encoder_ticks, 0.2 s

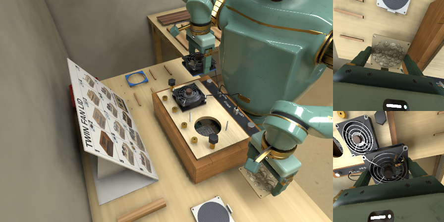R joints 150 35 -111 134 151 -85 129, 318 -120 205, 0 0 -100, -33 -95 0, 91. L joints 121 51 -111 108 131 -99 64, 485 258 110, -1 0 -100, -33 -94 0, 91. Torso joints 269. Base. Camera 843 323 660, -44 -55 -71, -74 67 -6
3753,2442,781,3568,3768,1081,3513,91,3424,2633,787,3273,3540,922,2777,91,269,0,0,2048

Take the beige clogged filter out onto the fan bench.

3753,2442,781,3567,3769,1080,3512,81,3337,2636,785,3272,3434,996,2754,81,269,0,0,2048
